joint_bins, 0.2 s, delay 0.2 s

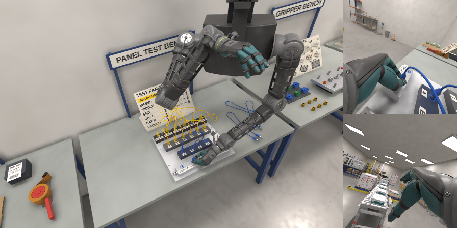R joints 59 12 -35 133 27 -82 47, 439 58 738, 47 60 -65, 63 28 72, 96, tips 15 -12 123, 21 106 124, 4 106 125, -13 107 122. L joints 0 5 -51 74 4 -7 61, 368 -159 63, -3 -78 -62, -99 9 -6, 0, tips 21 -37 123, 16 -59 125, 7 -45 63, -10 -44 55. Torso joints 567. Base. Camera 1067 -33 1109, -70 -24 -68, -25 97 -9

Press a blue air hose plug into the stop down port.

128 128 128 128 128 128 128 255 128 128 128 128 128 128 128 128 128 128 128 128 130 129 125 128 130 127 129 14 128 134 129 127 122 129 128 128 128 128 128 128 128 128 128 128
